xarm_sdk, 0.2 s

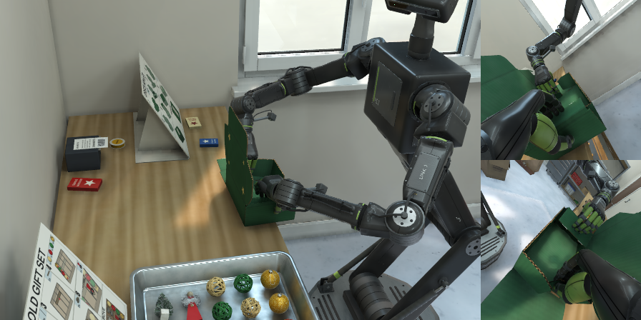R 480 -137 845, 13 0 -99, -6 100 -1, 0, tips 15 38 124, 21 51 125, 4 50 125, -12 47 120, -27 50 108. L 439 70 867, 2 -37 -93, -6 93 -37, 47, tips 16 -15 125, 21 -77 125, 4 -77 126, -13 -76 122, -27 -79 109. Base. Camera 806 1357 1791, -17 -85 -51, -98 19 2
right.set_servo_cartesian([479.9, -137.4, 845.0, -179.5, 7.4, -176.4])
right.set_gripper_position(0)
right.move_thumb(15.4, 38.4, 123.7)
right.move_index(21.2, 50.7, 124.5)
right.move_middle(4.4, 49.7, 124.9)
right.move_ring(-12.2, 47.4, 120.4)
right.move_little(-26.6, 49.5, 108.3)
left.set_servo_cartesian([439.3, 69.9, 866.9, -158.4, -0.4, -176.5])
left.set_gripper_position(414)
left.move_thumb(15.9, -15.0, 124.6)
left.move_index(20.8, -76.8, 125.0)
left.move_middle(4.2, -76.7, 125.6)
left.move_ring(-12.6, -76.5, 121.7)
left.move_little(-27.5, -78.9, 109.1)
base.move(0.0, 0.0, 0.0)

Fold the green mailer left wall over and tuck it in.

right.set_servo_cartesian([479.4, -138.6, 841.4, -179.4, 6.3, -176.4])
right.set_gripper_position(1)
right.move_thumb(14.4, 67.4, 109.7)
right.move_index(18.4, 29.3, 112.7)
right.move_middle(4.4, 44.9, 123.0)
right.move_ring(-11.2, 45.4, 119.4)
right.move_little(-26.7, 49.6, 108.3)
left.set_servo_cartesian([440.5, 69.0, 867.0, -158.1, -0.4, -176.5])
left.set_gripper_position(268)
left.move_thumb(14.9, -26.6, 123.0)
left.move_index(21.2, -76.5, 125.2)
left.move_middle(4.2, -76.1, 125.5)
left.move_ring(-12.7, -76.3, 121.7)
left.move_little(-27.5, -79.1, 109.0)
base.move(-0.1, 0.1, 0.0)
